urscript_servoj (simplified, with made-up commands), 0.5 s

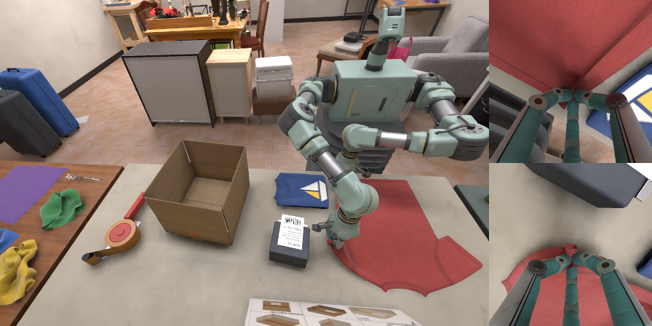R joints 106 20 -124 70 -89 82 30, 608 -170 845, 1 0 -100, -98 22 -1, 2, tips 0 -7 147, 9 6 146, -7 6 146. L joints 94 -4 -99 110 -118 96 61, 327 -103 826, 0 0 -100, 92 -39 0, 4, tips 0 15 144, 8 0 145, -7 1 146. Torso joints 267. Base. Camera 965 -385 1561, -69 -13 -71, -12 99 -7
right: servoj([1.8437, 0.3528, -2.1707, 1.2220, -1.5510, 1.4263, 0.5277])
right: rq_move(252)
right: set_thumb([0.000, -0.007, 0.147])
right: set_index([0.009, 0.006, 0.146])
right: set_middle([-0.007, 0.006, 0.146])
left: servoj([1.6439, -0.0704, -1.7296, 1.9133, -2.0659, 1.6688, 1.0721])
left: rq_move(247)
left: set_thumb([0.000, 0.015, 0.144])
left: set_index([0.008, 0.000, 0.145])
left: set_middle([-0.007, 0.001, 0.146])
set_torso([0.267])
set_base([0.000, 0.000, 0.0000])

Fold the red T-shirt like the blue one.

right: servoj([1.9061, 0.3019, -2.1493, 1.2226, -1.5388, 1.4781, 0.5531])
right: rq_move(194)
right: set_thumb([0.000, 0.021, 0.127])
right: set_index([-0.023, -0.014, 0.119])
right: set_middle([0.024, -0.013, 0.118])
left: servoj([1.6731, -0.0410, -1.7057, 1.9480, -2.0415, 1.6854, 1.0668])
left: rq_move(209)
left: set_thumb([0.000, -0.004, 0.132])
left: set_index([-0.025, 0.014, 0.118])
left: set_middle([0.025, 0.015, 0.117])
set_base([0.000, 0.000, -0.0001])
